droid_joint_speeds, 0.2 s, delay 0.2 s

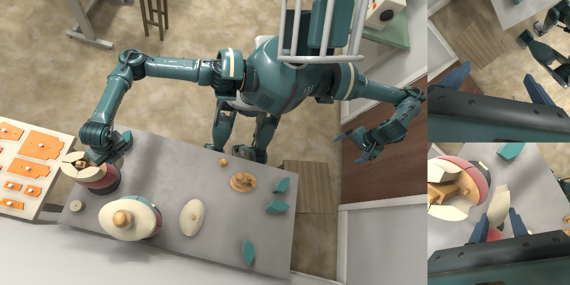R joints 104 98 -91 90 -92 102 -52, 317 -601 1022, 0 0 -100, -69 72 0, 39. L joints 68 84 -47 138 104 -106 2, 281 310 1044, 0 0 -100, -80 -59 0, 106. Torso joints 397. Base. Camera 552 -374 1835, -34 15 -93, 3 99 15

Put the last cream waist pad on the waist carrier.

[-0.04, -0.14, 0.19, -0.43, -0.15, 0.15, -1.41, 0.76, 0.00, 0.00, 0.00, 0.00, 0.00, 0.00, 0.00, 0.04, 0.000, 0.000, 0.000, 0.00]
